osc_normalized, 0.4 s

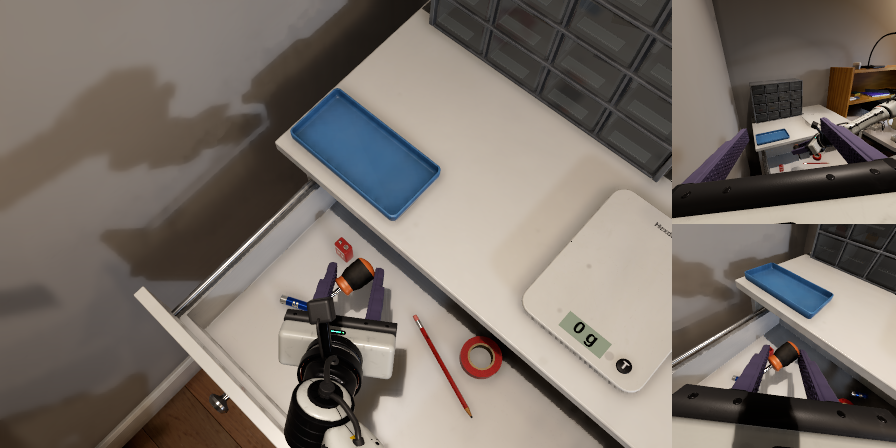R 510 -413 191, 76 -13 -64, -17 -99 0, 51. L 401 -76 529, 46 -87 -17, -87 -48 10, 128. Camera 251 -444 1019, 38 6 -92, -1 -100 -7

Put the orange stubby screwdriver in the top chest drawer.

[0.116, -0.033, -0.523, -0.003, -0.004, 0.088, 0.36, 0.000, 0.000, 0.000, 0.000, 0.000, 0.000, -1.00]
